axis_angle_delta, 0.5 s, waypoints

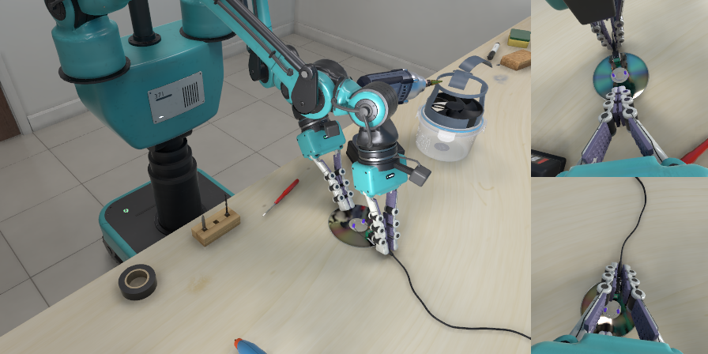R 813 -31 785, 36 -10 -93, -26 -97 0, 8. L 690 3 781, 69 -16 -71, -23 -97 0, 0. Camera 1046 -559 1378, -56 53 -64, 69 72 0

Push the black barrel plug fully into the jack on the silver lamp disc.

right position: 0.4 -0.1 -0.1; rotation: 0.23 0.95 0.23 0.2; gripper: 0.0
left position: 0.2 0.0 -0.1; rotation: -0.09 -0.85 -0.52 0.1; gripper: 0.0
